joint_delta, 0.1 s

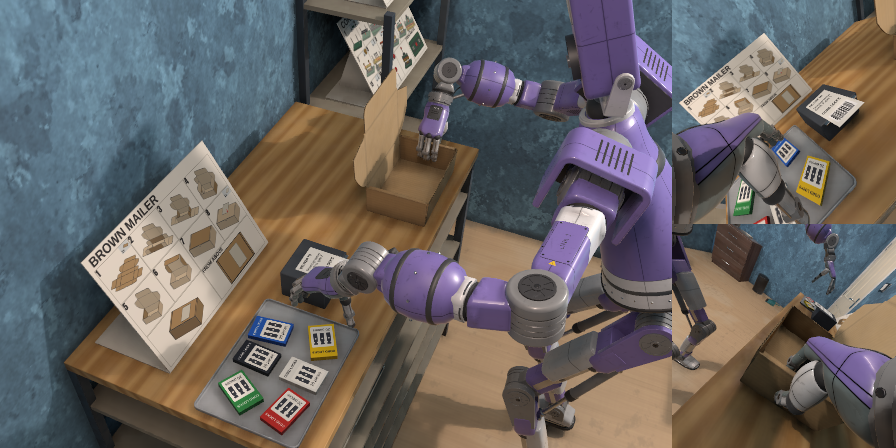R joints 58 41 -23 85 88 -91 -72, 480 -224 860, 0 7 -100, -3 100 7, 4, tips 15 38 123, 22 57 125, 4 57 124, -12 58 121. L joints 39 91 -21 98 95 -45 -8, 477 459 960, 0 0 -100, -98 22 0, 96, tips 15 12 123, 21 -106 124, 4 -106 125, -12 -107 122. Torso joints 430. Base. Camera 67 1309 2067, 30 -66 -68, -91 -41 0

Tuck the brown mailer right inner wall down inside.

R500500500501499500501496t502522490i498485493m500492496r499499499 L500500500498502500498500t500500501i500500500m500500500r500500500 B500532500
